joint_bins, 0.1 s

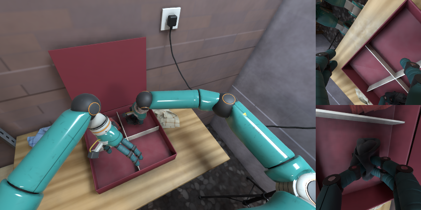R joints 127 35 -88 67 80 -71 63, 695 -5 788, 39 1 -92, 92 0 39, 4, tips 0 -10 144, 12 11 146, -12 10 145. L joints 120 67 -65 92 122 -101 -85, 486 144 906, -31 -22 -93, 76 54 -38, 120, tips 0 70 145, 12 -68 146, -12 -68 146. Torso joints 302. Base. Camera 252 190 1447, 53 -39 -75, -51 -85 8

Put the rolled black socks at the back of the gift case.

128 125 132 117 137 121 118 41 128 121 130 128 135 129 128 134 129 128 128 128 128 128 128 128 243 128 128 128 128 128 128 128 128 128 128 128 128 128
